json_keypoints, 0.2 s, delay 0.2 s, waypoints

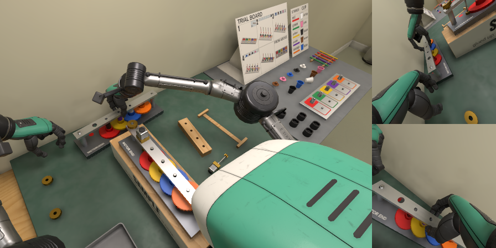R 720 17 87, 0 0 -100, 100 10 0, 24, tips 15 27 124, 24 66 125, 7 66 125, -10 43 56, -22 42 51. L 708 249 69, 0 0 -100, -25 97 0, 33, tips 15 -22 125, 24 -70 125, 7 -71 126, -10 -40 66, -21 -39 59. Base. Camera 201 189 621, 48 -46 -75, -62 -78 8
{"right": {"points": [719.4, 16.7, 207.5, 697.9, 14.3, 87.4, 741.8, 18.7, 87.5], "thumb": [15.4, 26.7, 124.2], "index": [23.9, 65.7, 125.3], "middle": [6.7, 65.9, 125.0], "ring": [-9.8, 42.8, 55.6], "little": [-21.7, 41.7, 50.8]}, "left": {"points": [708.6, 248.7, 188.8, 701.7, 274.7, 68.9, 714.9, 223.6, 68.7], "thumb": [15.0, -22.5, 124.9], "index": [23.8, -70.0, 125.3], "middle": [6.7, -70.6, 125.6], "ring": [-10.0, -39.8, 66.2], "little": [-20.9, -38.9, 59.3]}, "base": [0.0, 0.0, 0.000]}

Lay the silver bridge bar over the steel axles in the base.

{"right": {"points": [719.3, 16.7, 204.4, 704.9, 15.0, 84.4, 734.6, 18.2, 84.5], "thumb": [17.4, 53.8, 114.7], "index": [22.2, 52.8, 121.3], "middle": [6.1, 52.6, 119.9], "ring": [-9.9, 43.0, 55.3], "little": [-21.0, 40.9, 51.5]}, "left": {"points": [707.7, 248.3, 189.5, 700.8, 274.5, 69.6, 714.0, 223.1, 69.4], "thumb": [15.2, -22.3, 124.8], "middle": [6.6, -70.6, 125.6], "ring": [-10.1, -40.8, 65.8], "little": [-21.2, -39.3, 59.1]}, "base": [0.1, 0.2, 0.000]}
